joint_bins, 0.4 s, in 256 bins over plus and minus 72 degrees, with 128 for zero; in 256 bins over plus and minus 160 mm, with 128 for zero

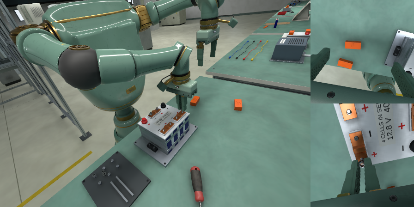R joints 87 4 -100 86 111 -95 -157, 415 45 153, 0 0 -100, -100 1 0, 10. L joints 114 56 -110 116 -112 100 -153, 412 259 284, 0 0 -100, 0 -100 0, 110. Torso joints 404. Base. Camera 680 -335 504, -61 55 -57, 73 66 -15

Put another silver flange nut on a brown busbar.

127 128 128 127 127 128 127 17 128 128 128 128 128 128 128 255 128 128 128 128
